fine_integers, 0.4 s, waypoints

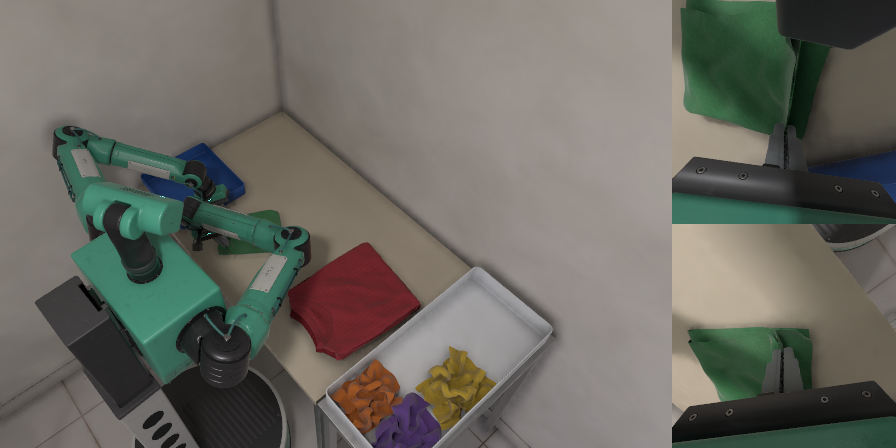R 375 249 37, 31 -15 -94, -73 59 -34, 2. L 449 344 36, 21 -28 -94, -73 59 -34, 3. Base. Camera -114 -799 1543, 43 44 -79, 72 -69 0
37545,24903,3701,-12610,26039,-3993,189,44928,34351,3594,-12782,27402,-5408,261,0,0,0

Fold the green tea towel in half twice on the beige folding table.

37325,24965,2932,-12705,26306,-3391,0,44845,34575,2794,-12948,27681,-4791,0,9,-5,-4
